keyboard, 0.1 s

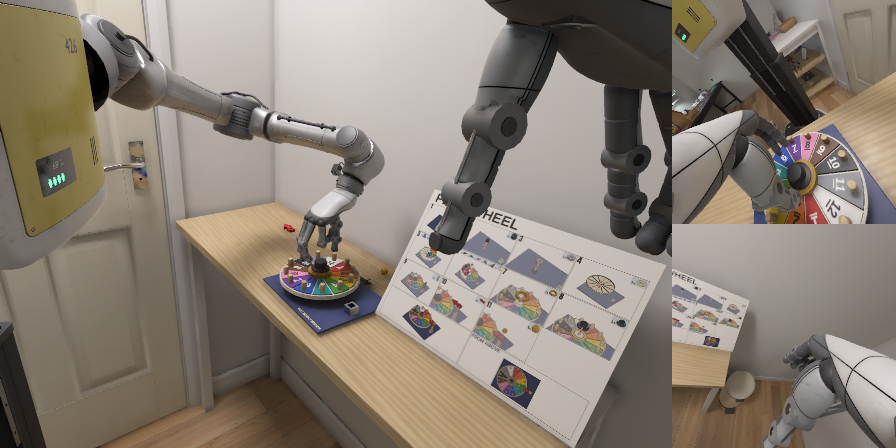R 123 80 214, 0 100 0, 99 0 16, 104, tips 9 -10 133, 25 112 135, 7 113 135, -11 113 131. L -14 412 851, 0 100 0, 73 0 69, 65, tips 12 -11 134, 26 -92 135, 7 -92 135, -11 -43 71. Base. Camera 519, 2 38 93, 100 -5 0

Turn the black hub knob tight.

L> q6 x11 thumb 1 -4 0 index 0 4 0 middle 0 4 0
